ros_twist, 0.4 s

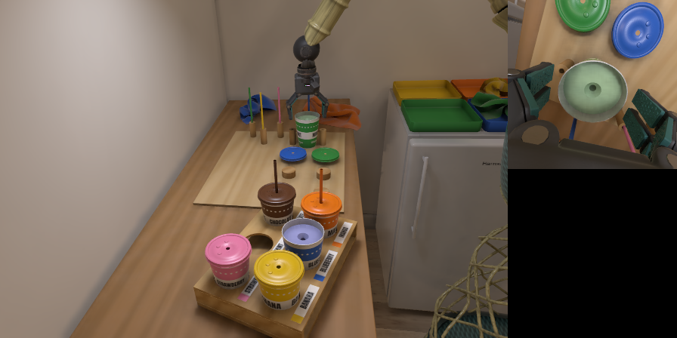R 688 -405 927, 0 0 -100, 98 17 0, 104. Camera 555 854 1438, 23 -84 -49, -97 -22 -8

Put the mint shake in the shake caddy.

twist: {linear: {x: 0.000, y: -0.001, z: -0.022}, angular: {x: 0.00, y: 0.00, z: 0.00}}
gripper: {position: 0.104}
